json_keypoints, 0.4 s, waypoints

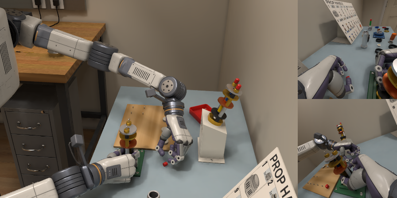R 538 -107 864, 5 93 -36, 99 -1 12, 6, tips 22 32 123, 17 63 125, 6 44 65, -10 42 58, -22 41 52. L 648 -103 843, -35 -35 -87, -67 74 -3, 11, tips 17 -28 106, 18 -66 108, 6 -44 74, -10 -40 66, -22 -39 60. Base. Camera 677 -840 1475, -9 86 -50, 99 11 1
{"right": {"points": [531.6, -218.6, 907.6, 524.6, -106.9, 862.3, 550.8, -107.1, 865.5], "thumb": [21.6, 32.1, 123.1], "index": [17.4, 63.1, 124.8], "middle": [6.5, 43.9, 64.6], "ring": [-9.8, 41.8, 57.5], "little": [-21.5, 41.3, 52.3]}, "left": {"points": [690.5, -61.0, 946.8, 637.5, -91.6, 842.5, 658.6, -114.9, 843.3], "thumb": [17.4, -28.1, 106.5], "index": [17.6, -65.6, 108.2], "middle": [6.1, -43.6, 74.1], "ring": [-10.2, -40.3, 65.8], "little": [-21.6, -39.4, 59.8]}, "base": [0.0, 0.0, 0.000]}

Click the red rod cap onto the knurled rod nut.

{"right": {"points": [532.1, -217.3, 896.3, 523.6, -106.4, 849.3, 549.8, -106.5, 851.9], "thumb": [15.6, 31.8, 123.3], "index": [15.2, 62.7, 124.9], "middle": [6.5, 43.9, 67.2], "ring": [-9.8, 41.7, 59.4], "little": [-21.5, 40.7, 54.1]}, "left": {"points": [692.6, -60.2, 928.8, 639.2, -90.6, 824.6, 660.6, -114.2, 825.3], "thumb": [17.2, -27.8, 106.2], "index": [17.6, -65.5, 108.2], "middle": [6.1, -43.7, 74.6], "ring": [-10.3, -39.6, 66.2], "little": [-20.5, -39.4, 59.2]}, "base": [-0.1, 0.0, 0.000]}
